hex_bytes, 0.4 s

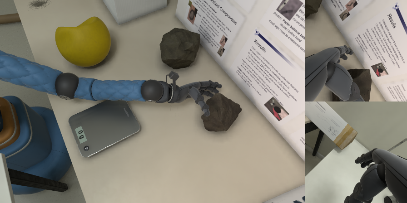R -576 522 -70, 0 100 0, 48 0 -88, 96, tips 17 -13 122, 29 106 123, 6 107 125, -18 107 121. L 207 635 320, 84 11 -52, -43 -43 -79, 96, tips 17 35 109, 32 -128 109, 6 -127 111, -20 -130 104. Camera 720, -1 89 45, 100 1 0

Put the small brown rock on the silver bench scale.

8008008008008008000008008008008008008008008008008008008007F984A80B78F63EA800008008008008008008008007EA7F7800800800
